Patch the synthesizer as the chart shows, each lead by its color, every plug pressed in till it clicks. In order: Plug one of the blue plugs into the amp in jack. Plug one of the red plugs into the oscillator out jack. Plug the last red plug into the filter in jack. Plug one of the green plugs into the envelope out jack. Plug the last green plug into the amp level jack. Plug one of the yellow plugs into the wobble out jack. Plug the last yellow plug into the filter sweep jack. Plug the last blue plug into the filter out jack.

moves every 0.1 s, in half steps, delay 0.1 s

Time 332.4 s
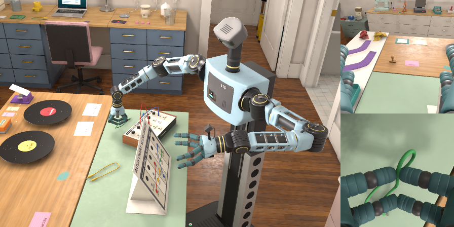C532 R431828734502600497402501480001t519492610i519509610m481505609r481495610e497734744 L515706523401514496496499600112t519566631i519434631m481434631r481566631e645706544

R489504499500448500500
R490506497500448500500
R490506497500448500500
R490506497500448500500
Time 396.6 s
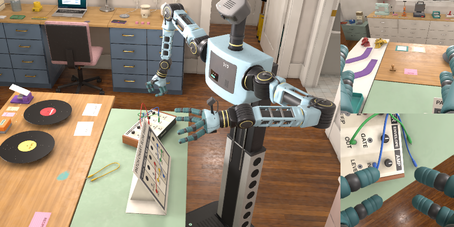C532 R484787757474596493414481547033t519475609i519525609m481525609r481475609e512658757 L515679523401514496496499600112t519566631i519434631m481434631r481566631e644679544

R463488518507458479500
R464488519509458480500
R467488518508456482500
R468490517508456482500
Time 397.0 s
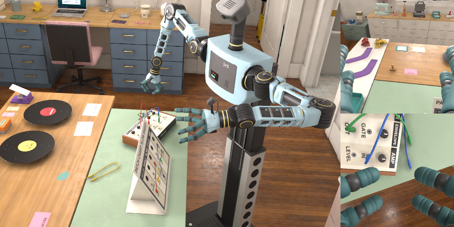C532 R479786759486599492405489529033t519475609i519525609m481525609r481475609e514659759 L515679523401514496496499600112t519566631i519434631m481434631r481566631e644679544

R467490514507456483500
R468492512508456486500
R469494510507454488500
R472496510508454490500
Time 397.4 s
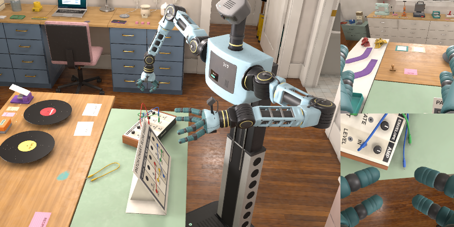C532 R473784761496600494400496505033t519475609i519525609m481525609r481475609e514663760 L515679523401514496496499600112t519566631i519434631m481434631r481566631e644679544

R473496508508454490500
R474498506508454490500
R475498504506454490500
R475500504505452491500
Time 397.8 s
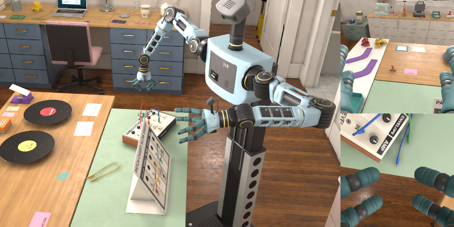C532 R469784762503600497402502481033t519475609i519525609m481525609r481475609e513666760 L515679523401514496496499600112t519566631i519434631m481434631r481566631e644679544

R476502503505452491500
R477504501504452493500
R477506501506454494500
R478508499506454494500
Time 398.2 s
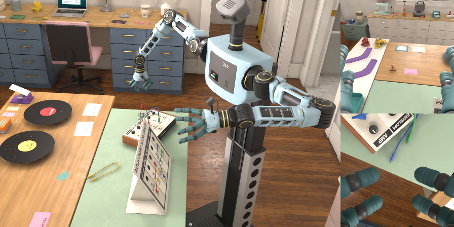C532 R465784763508600501410507457033t519475609i519525609m481525609r481475609e512671761 L515679523401514496496499600112t519566631i519434631m481434631r481566631e645679544

R476508498506454494500
R477510496507452492500
R477508496507452492500
R477510496507452492500
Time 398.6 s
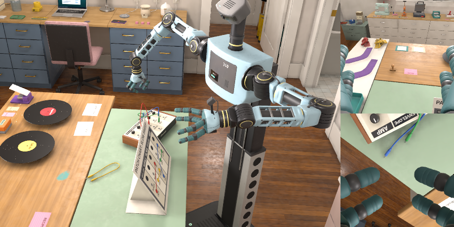C532 R461786762511599506424512436033t519475609i519525609m481525609r481475609e510676761 L515679523401514496496499600112t519566631i519434631m481434631r481566631e645679544

R478510499506454494500
R480510498506460494500
R484506500505468496500
R491504500504480497500
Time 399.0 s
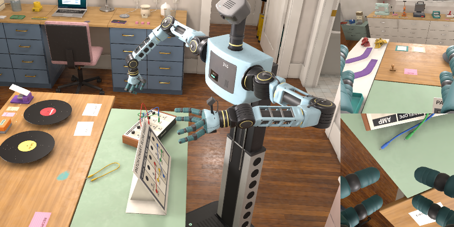C532 R457787762513599512441517421033t519475609i519525609m481525609r481475609e509682760 L515679523401514496496499600112t519566631i519434631m481434631r481566631e645679544

hold
hold
hold
hold
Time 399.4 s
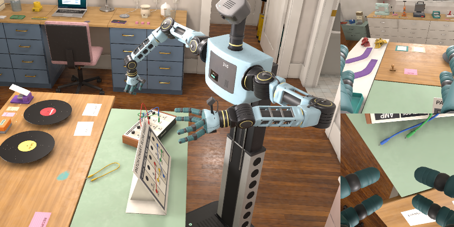C532 R456788762513598514447518417033t519475609i519525609m481525609r481475609e509683760 L515679523401514496496499600112t519566631i519434631m481434631r481566631e645679544

R502502501 L502502501
R502512501e498512499 L502512501e498510499
R502528501e498528499 L502530501e498526499
R503548499e498546499 L503548499e500542500
R503564499e498564499 L504564500e500554500
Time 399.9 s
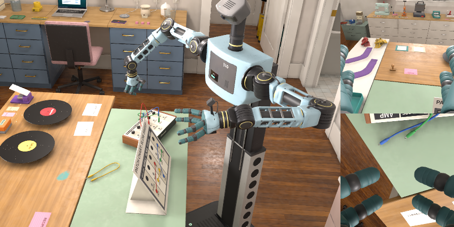C532 R456790762513598514447518417033t519475609i519525609m481525609r481475609e509686760 L515681523401514496496499600112t519566631i519434631m481434631r481566631e645682544

R503568499e498568499 L504568500e500558500
R502562501e500562500 L504562500e500558500
R502556501e500558500 L503556499e500556500
R502554501e500556500 L503554499e498556499
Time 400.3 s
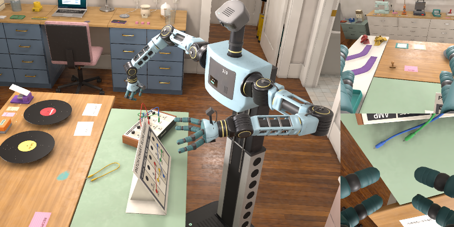C532 R456800762513598514447518417033t519475609i519525609m481525609r481475609e508696760 L515691523401514496496499600112t519566631i519434631m481434631r481566631e645691544

R503556499e500558500 L503558499e498556499
R503556499e500556500 L502556501e500556500
R503556499e500558500 L503556502e500558500
R502558501e500560500 L503558502e500560500
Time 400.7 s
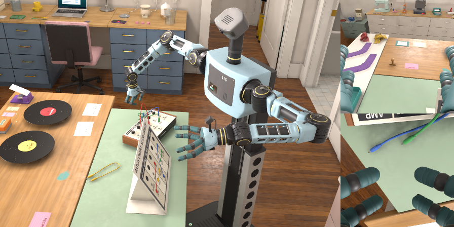C532 R456809762513598514447518417033t519475609i519525609m481525609r481475609e508704760 L515700523401514496496499600112t519566631i519434631m481434631r481566631e645699544

R502554501e500556500 L504554500e500562500
R502542501e502546501 L503544499e498558499
L503526499
hold
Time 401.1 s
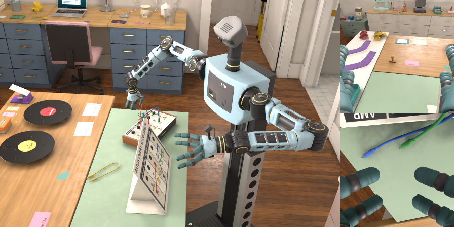C532 R456817762513598514447518417033t519475609i519525609m481525609r481475609e509712760 L515708523401514496496499600112t519566631i519434631m481434631r481566631e645708544

hold
hold
R502502501
hold
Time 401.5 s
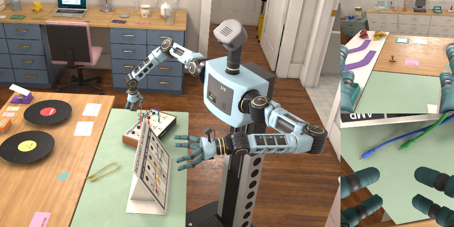C532 R456818762513598514447518417033t519475609i519525609m481525609r481475609e509712760 L515709523401514496496499600112t519566631i519434631m481434631r481566631e645709544

hold
R500506496503496499500t500501500i500499500m500499500r500501500
R500516491505492498500t500503499i500495498m500495498r500505498
R500528484509488496500t500503500i500497500m500497500r500503500
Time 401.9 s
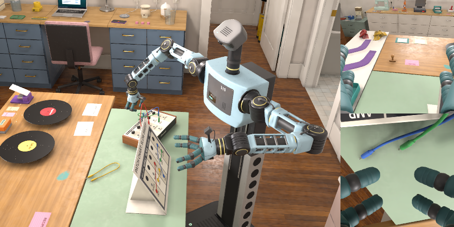C532 R456819762513598515448519417031t519476609i519524609m481523609r481476609e508713760 L515709523401514496496499600112t519566631i519434631m481434631r481566631e645709544

R500538479513484493500t500504498i500493497m500494497r500506497
R499544477516480493500t500500501i500500501m500500501r500500501
R498550478516480493500t500500501i500501501
R502552488512484495500
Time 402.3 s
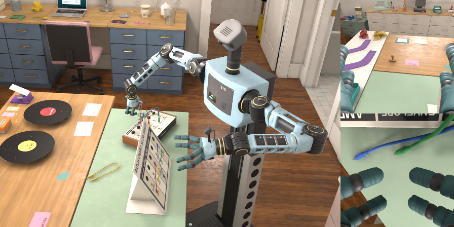C532 R456825759515596523457527414026t519478609i519521608m481521608r481479609e508722759 L515709523401514496496499600112t519566631i519434631m481434631r481566631e645709544

R505554498
R511554509
R512552511
R512546511
